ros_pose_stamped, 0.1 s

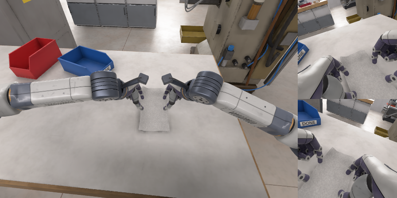R 524 -30 48, -2 37 -93, 100 6 0, 26, tips 15 19 124, 15 75 125, 6 44 74, -10 40 66, -21 39 60. L 518 67 48, 2 -37 -93, -100 -6 0, 26, tips 15 -19 125, 15 -75 126, 6 -44 74, -10 -40 66, -21 -39 60. Base. Camera 129 6 489, 68 5 -73, 8 -100 0
right_pose: {position: {x: 0.5235, y: -0.0295, z: 0.0482}, orientation: {x: -0.675, y: -0.713, z: -0.129, w: 0.139}}
right_gripper: {position: 0.0257}
right_thumb: {thumb_x: 0.0153, thumb_y: 0.0187, thumb_z: 0.1238}
right_index: {index_x: 0.0152, index_y: 0.0752, index_z: 0.1251}
right_middle: {middle_x: 0.0063, middle_y: 0.0436, middle_z: 0.0739}
right_ring: {ring_x: -0.0099, ring_y: 0.0402, ring_z: 0.0660}
right_little: {little_x: -0.0214, little_y: 0.0391, little_z: 0.0598}
left_pose: {position: {x: 0.5176, y: 0.0671, z: 0.0481}, orientation: {x: 0.716, y: -0.672, z: 0.137, w: 0.132}}
left_gripper: {position: 0.0256}
left_thumb: {thumb_x: 0.0147, thumb_y: -0.0188, thumb_z: 0.1248}
left_index: {index_x: 0.0150, index_y: -0.0752, index_z: 0.1259}
left_middle: {middle_x: 0.0063, middle_y: -0.0435, middle_z: 0.0739}
left_ring: {ring_x: -0.0098, ring_y: -0.0400, ring_z: 0.0663}
left_little: {little_x: -0.0215, little_y: -0.0389, little_z: 0.0596}
base: {forward: 0.0000, left: 0.0000, turn_left: 0.000}

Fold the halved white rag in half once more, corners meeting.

right_pose: {position: {x: 0.5278, y: -0.0206, z: 0.0284}, orientation: {x: -0.669, y: -0.713, z: -0.140, w: 0.153}}
right_gripper: {position: 0.0267}
right_thumb: {thumb_x: 0.0154, thumb_y: 0.0177, thumb_z: 0.1239}
right_index: {index_x: 0.0152, index_y: 0.0758, index_z: 0.1251}
right_middle: {middle_x: 0.0063, middle_y: 0.0436, middle_z: 0.0741}
right_ring: {ring_x: -0.0099, ring_y: 0.0402, ring_z: 0.0661}
right_little: {little_x: -0.0212, little_y: 0.0391, little_z: 0.0600}
left_pose: {position: {x: 0.5221, y: 0.0619, z: 0.0283}, orientation: {x: 0.716, y: -0.667, z: 0.150, w: 0.143}}
left_gripper: {position: 0.0271}
left_thumb: {thumb_x: 0.0144, thumb_y: -0.0179, thumb_z: 0.1249}
left_index: {index_x: 0.0148, index_y: -0.0757, index_z: 0.1259}
left_middle: {middle_x: 0.0063, middle_y: -0.0436, middle_z: 0.0741}
left_ring: {ring_x: -0.0098, ring_y: -0.0400, ring_z: 0.0664}
left_little: {little_x: -0.0209, little_y: -0.0389, little_z: 0.0588}
base: {forward: 0.0000, left: 0.0001, turn_left: 0.000}
